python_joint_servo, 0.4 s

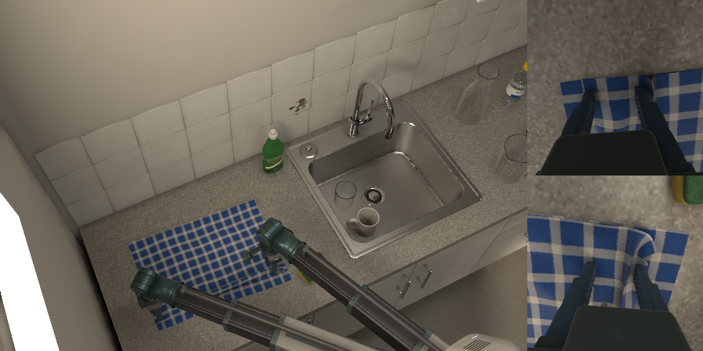R joints -68 179 186 0 -90 116, 341 539 928, 0 0 -100, -74 -67 0, 40. L joints 87 117 134 0 -89 44, 79 825 927, 0 1 -100, 75 66 0, 40. Torso joints 678. Camera -387 295 2710, 50 18 -85, 33 -95 -1
right.servo_j([-1.182, 0.179, 0.186, -0.002, -1.570, 2.020])
right.gripper.move(0.040)
left.servo_j([1.525, 0.117, 0.134, -0.004, -1.562, 0.773])
left.gripper.move(0.040)
torso.move(0.678)

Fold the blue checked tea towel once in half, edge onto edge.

right.servo_j([-1.181, 0.178, 0.185, -0.003, -1.569, 2.020])
left.servo_j([1.527, 0.116, 0.133, -0.002, -1.560, 0.771])
torso.move(0.697)
